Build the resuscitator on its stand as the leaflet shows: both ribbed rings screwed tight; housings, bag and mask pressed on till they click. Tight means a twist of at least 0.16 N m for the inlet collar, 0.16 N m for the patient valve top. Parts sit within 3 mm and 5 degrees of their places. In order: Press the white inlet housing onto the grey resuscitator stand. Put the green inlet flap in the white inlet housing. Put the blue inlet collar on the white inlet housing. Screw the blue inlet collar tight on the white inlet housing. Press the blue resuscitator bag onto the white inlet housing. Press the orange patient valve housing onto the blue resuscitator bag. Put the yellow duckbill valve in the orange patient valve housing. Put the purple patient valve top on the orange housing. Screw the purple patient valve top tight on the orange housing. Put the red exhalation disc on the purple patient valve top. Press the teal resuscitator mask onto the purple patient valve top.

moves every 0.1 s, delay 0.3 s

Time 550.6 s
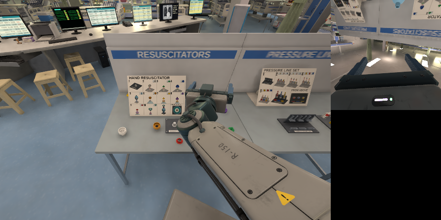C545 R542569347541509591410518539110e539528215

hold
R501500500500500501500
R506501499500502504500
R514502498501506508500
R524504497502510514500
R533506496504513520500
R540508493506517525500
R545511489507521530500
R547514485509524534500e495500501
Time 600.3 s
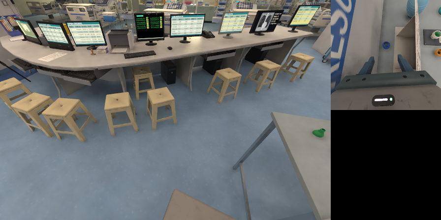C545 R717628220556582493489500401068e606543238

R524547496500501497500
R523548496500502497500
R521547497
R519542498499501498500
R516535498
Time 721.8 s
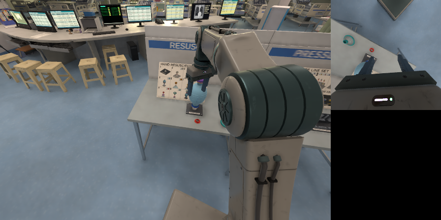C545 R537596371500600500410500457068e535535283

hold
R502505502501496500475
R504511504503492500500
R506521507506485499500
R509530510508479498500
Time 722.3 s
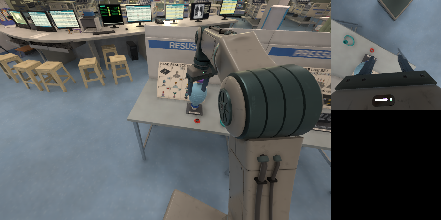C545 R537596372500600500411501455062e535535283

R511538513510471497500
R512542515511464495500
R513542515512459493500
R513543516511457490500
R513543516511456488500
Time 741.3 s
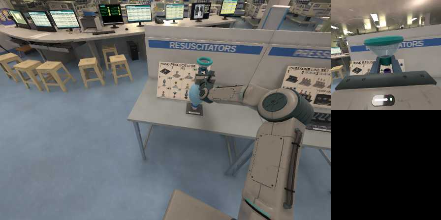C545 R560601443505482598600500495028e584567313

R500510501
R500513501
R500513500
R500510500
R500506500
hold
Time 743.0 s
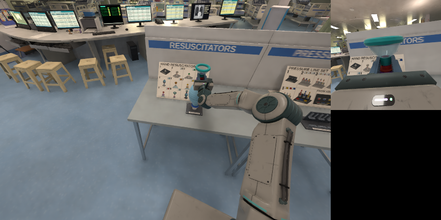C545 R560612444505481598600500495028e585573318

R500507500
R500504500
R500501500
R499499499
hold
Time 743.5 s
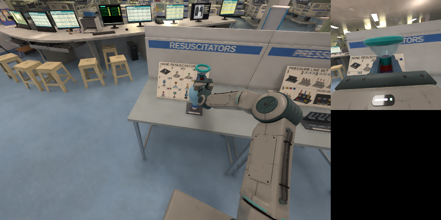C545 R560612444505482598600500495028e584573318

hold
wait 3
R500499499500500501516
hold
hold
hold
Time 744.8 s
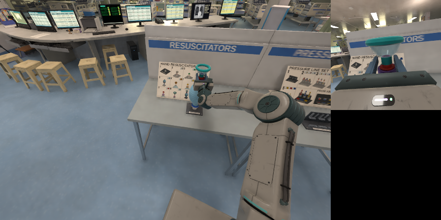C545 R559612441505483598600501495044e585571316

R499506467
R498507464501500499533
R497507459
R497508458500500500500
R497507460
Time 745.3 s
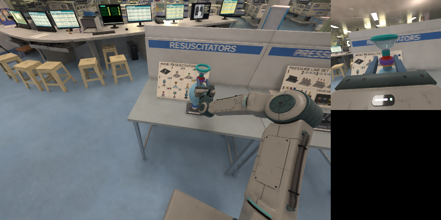C545 R559614426505482598600500495046e588565310

R498507468
R499504478
R500502488
hold
hold
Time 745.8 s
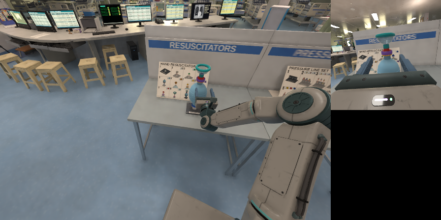C545 R558618407505483598600500495077e590560305

R500500500
hold
hold
hold
hold
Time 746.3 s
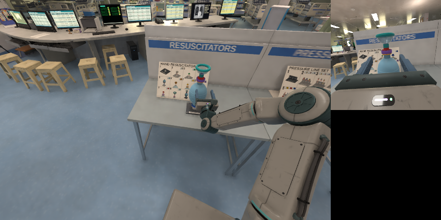C545 R558618406505482598600500495077e590559304

hold
hold
hold
hold
hold
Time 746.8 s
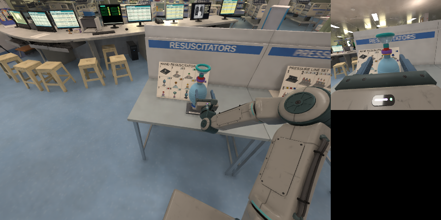C545 R558618406505482598600500495077e590559304

done
